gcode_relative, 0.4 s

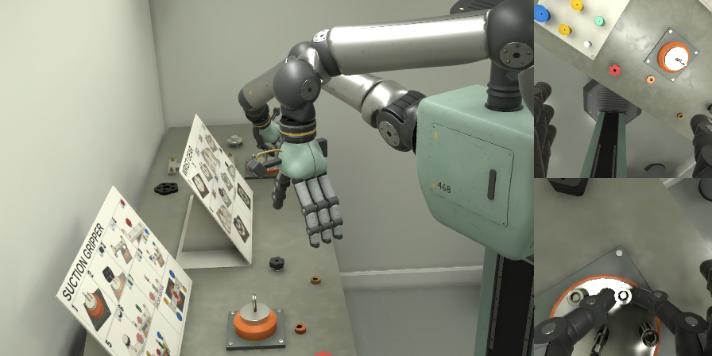R 14 -917 49, -43 -21 -88, -52 85 5, 11, tips 0 -15 145, 23 78 145, 0 13 146, -23 89 140. L 482 -54 325, 0 0 -100, 0 -100 0, 126, tips 0 76 145, 23 -74 147, 0 -74 147, -23 -74 147. Base. Camera 997 742 826, -45 -79 -41, -86 51 -5

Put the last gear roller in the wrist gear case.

T1 G91 G1 X-0.1 Y0.3 Z-3.5 A0.0 B0.0 C0.0 S0.0
